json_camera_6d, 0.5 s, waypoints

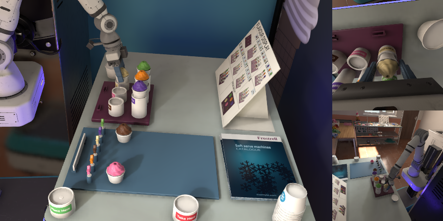R -176 -142 1530, 20 81 56, 4 -58 82, 60. Camera 853, 6 -82 -57
{"arm": {"position": [-0.176, -0.142, 1.530], "rotation": [-0.979, 0.139, 0.149, 0.043, -0.576, 0.817], "gripper": 0.060}}

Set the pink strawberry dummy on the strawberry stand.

{"arm": {"position": [-0.175, -0.152, 1.524], "rotation": [-0.979, 0.139, 0.149, 0.043, -0.576, 0.817], "gripper": 0.065}}
